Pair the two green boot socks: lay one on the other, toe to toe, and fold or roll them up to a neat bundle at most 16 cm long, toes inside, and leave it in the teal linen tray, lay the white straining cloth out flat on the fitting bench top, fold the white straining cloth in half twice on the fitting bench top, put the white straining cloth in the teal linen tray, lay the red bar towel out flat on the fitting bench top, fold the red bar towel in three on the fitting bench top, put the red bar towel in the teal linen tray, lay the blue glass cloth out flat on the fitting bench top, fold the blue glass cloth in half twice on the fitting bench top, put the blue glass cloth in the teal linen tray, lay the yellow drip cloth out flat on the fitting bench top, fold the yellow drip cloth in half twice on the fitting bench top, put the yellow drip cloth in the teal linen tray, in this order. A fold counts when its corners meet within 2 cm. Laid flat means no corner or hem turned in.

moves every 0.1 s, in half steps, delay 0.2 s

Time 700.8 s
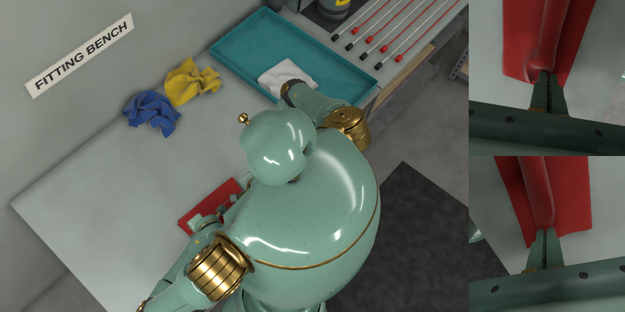C561 R514890426472592526438462569002e560804467 L476890392476592531560539430003e461828307

L504506495
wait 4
R508496497 L503496498
R508488497500500497500 L503490498497502500500
R509482496499500496500 L504480499
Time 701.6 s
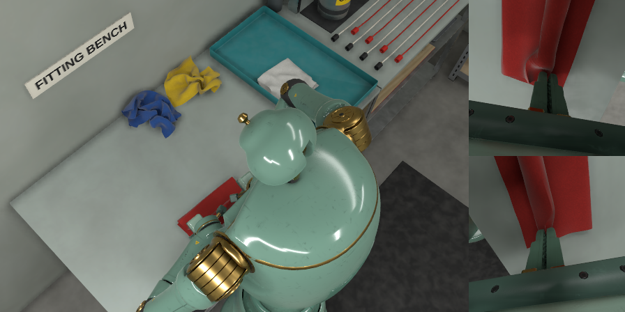C561 R514890426472592526438462569002e560804467 L476890392476592531560539430003e461828306

R510476497499500496500 L503472500496502498500
R510470497499500496500 L501468502
R507468500498500494500 L500464503493500498500
R501466502497500492500 L496462505493500498500
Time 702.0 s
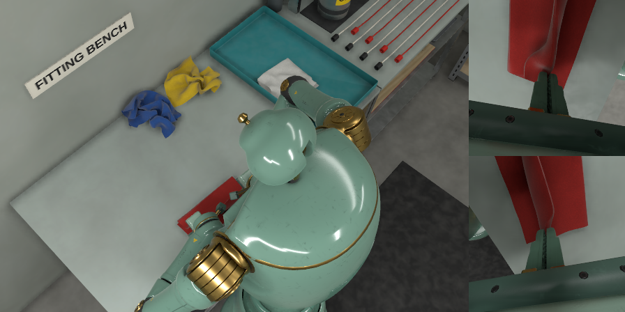C561 R515885426474593525438464569002e560801469 L475886392477593529560537429003e459827307

R498466504495500494500 L493462508495502496500
R494466509496500495500 L492466509495502496500
R490466513496500495500 L488470511493500498500
R488470514498500494500 L487474512493500498500
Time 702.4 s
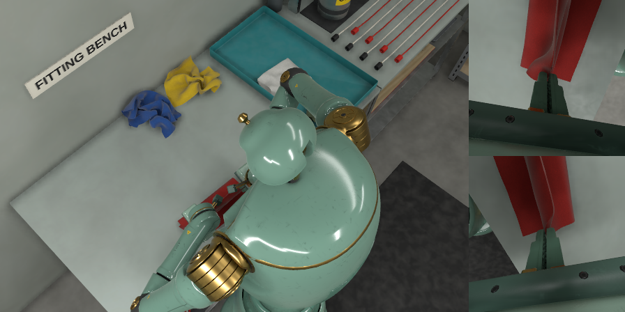C561 R514877427477595522436468570002e559795472 L474877394480594526561533428003e457826309

R488472514498500494500 L484476515495500496500
R485474514496500495500 L485476516495500496500
R485478516496500495500 L486476518494500499500
R484482519498500494500 L484478519494500499500
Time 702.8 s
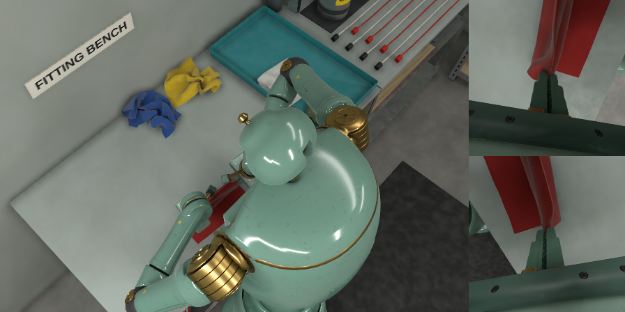C561 R510870431480596519436472571002e559787475 L470871397483596523562529427003e453823314

R481484522498500494500 L481480522496500498500
R482486519 L480482520496500498500
R482488516498500497500 L480486517496500498500
R488492511 L486490515496500498500
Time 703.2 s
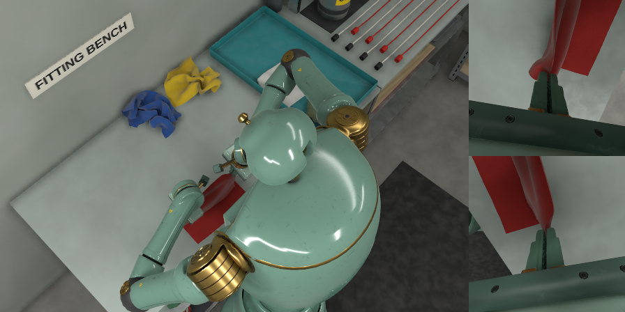C561 R505865435483597516435477572002e559781477 L465865402485597520562525426003e450820319

R492496509 L491492512
R498500504 L498494507
hold
hold
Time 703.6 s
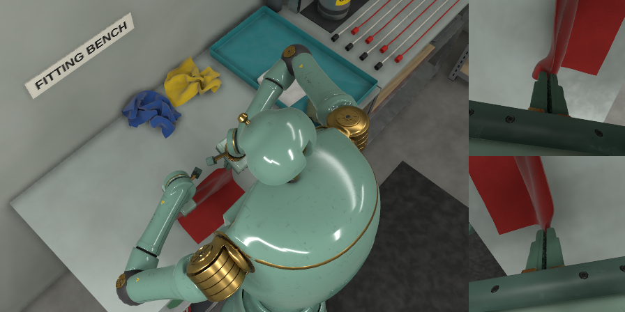C561 R501862439484598515435478572002e559778478 L461863406487597518563523425003e448818323

R506502495500498497500
L505502496
R506504495
hold
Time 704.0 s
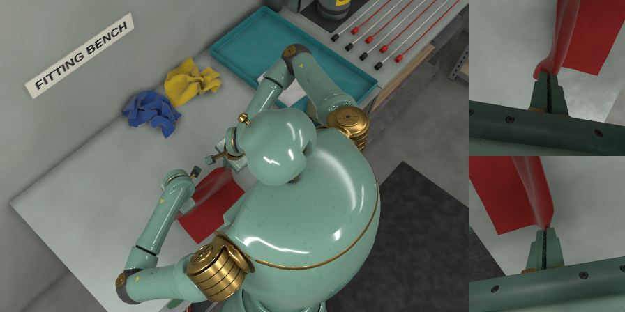C561 R500862439484598514434479572002e559777478 L461862406487597518563523425003e448818323

hold
R508504497 L504500499
R509504496
hold
R508504497
hold
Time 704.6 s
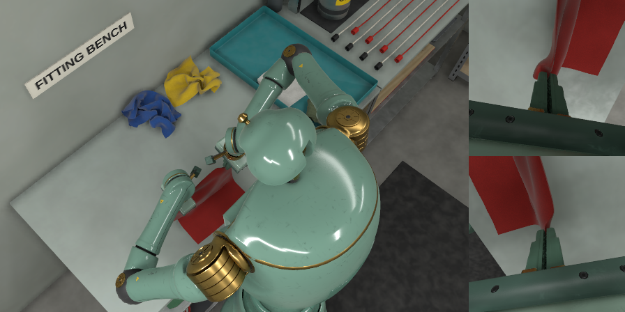C561 R500862439484598514434479572002e559777478 L461863406487597518563523425003e448818323

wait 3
L506498498
R506502495e486502498 Le494498529
Re487504500 Le490504530
R505502496e490510503 L503500498e490510530
R506500498e491512504 Le488512531
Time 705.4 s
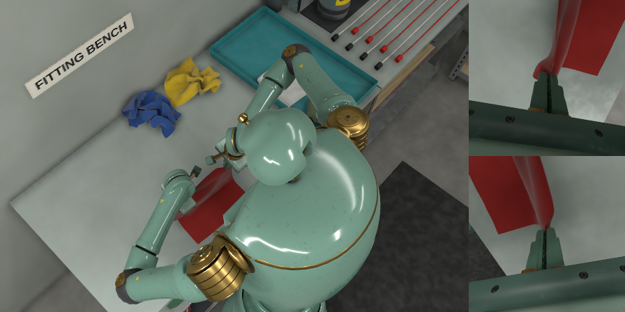C561 R501862439484598514434479572002e559777478 L461862406487597518563523425003e448818324

Re489514506 L504498499e485516534
Re489518506 Le482518536
R505502496e489520508 Le482520536
Re489520508 L504498499e481520534
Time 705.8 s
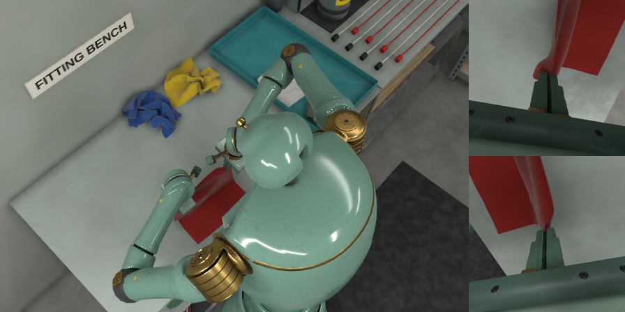C561 R501862439484598514434479572002e558779479 L461862406487597518563523425003e445821325

R504502495e489522508 Le479520536
Re490522507 Le479520536
Re492524509 Le481520534
Re492524509 Le480518533
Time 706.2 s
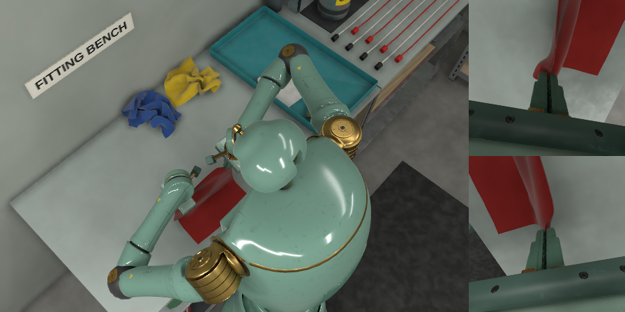C561 R501862439484598514434479572002e557781482 L461862406487597518563523425003e440825329

Re493524510 L507498500e480518533
R504502495500502500500e494526509 Le483518530
Re496526508 Le488520527
R504504495e495524506 L506498501e493520520
